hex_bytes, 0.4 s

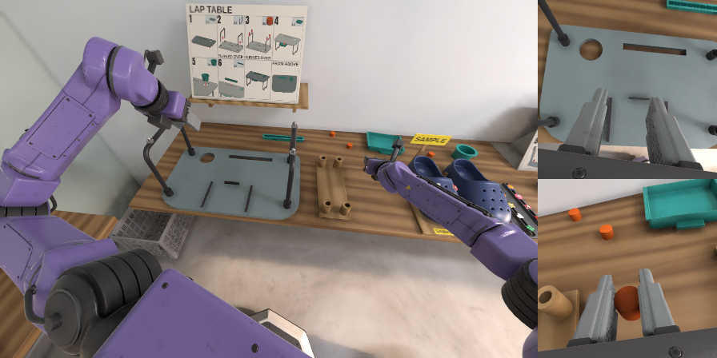R 396 523 544, 15 50 86, 99 0 -17, 25. L -217 295 449, 12 82 56, 98 0 -21, 40. Base. Head 27 49. Camera 617, 0 76 65, 100 0 0

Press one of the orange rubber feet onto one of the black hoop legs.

9F34FA4BD9E58026DED8680080080080080080092A800800800800800
